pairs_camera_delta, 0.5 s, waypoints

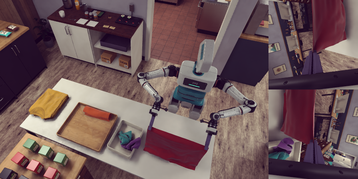R 130 328 1555, -31 95 -10, -20 -16 -97, 2. L 557 458 1443, -31 94 -10, 20 17 97, 2. Base. Camera 1721, -1 -64 -77

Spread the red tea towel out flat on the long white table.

R: position x=+30 y=-7 z=+104 rotation rx=+2.5 ry=+3.3 rz=-3.1 grip=-2 | L: position x=+30 y=-7 z=+104 rotation rx=+5.2 ry=-0.9 rz=+0.7 grip=-1 | base forward=+0 left=+0 turn_left=+0.0
